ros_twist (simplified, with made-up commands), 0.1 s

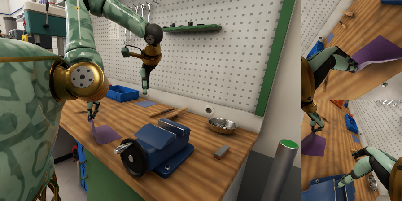R 276 -323 1132, 0 0 -100, 100 0 0, 81, tips 13 -10 103, 18 89 104, 3 90 105. L 413 -87 958, -7 8 -99, -74 66 10, 0, tips 11 -32 106, 18 -40 105, 4 -42 106. Camera -299 -312 1254, 96 -6 -27, -4 -100 6

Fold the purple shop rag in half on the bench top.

right_twist: {linear: {x: 0.004, y: 0.002, z: 0.000}, angular: {x: 0.00, y: 0.00, z: 0.00}}
right_gripper: {position: 0.081}
right_thumb: {thumb_x: 0.000, thumb_y: 0.000, thumb_z: 0.000}
right_index: {index_x: 0.000, index_y: 0.000, index_z: 0.000}
right_middle: {middle_x: 0.000, middle_y: 0.000, middle_z: 0.000}
left_twist: {linear: {x: 0.004, y: 0.003, z: 0.001}, angular: {x: 0.00, y: 0.00, z: 0.00}}
left_gripper: {position: 0.000}
left_thumb: {thumb_x: 0.000, thumb_y: 0.000, thumb_z: 0.000}
left_index: {index_x: 0.000, index_y: 0.000, index_z: 0.000}
left_middle: {middle_x: 0.000, middle_y: 0.000, middle_z: 0.000}
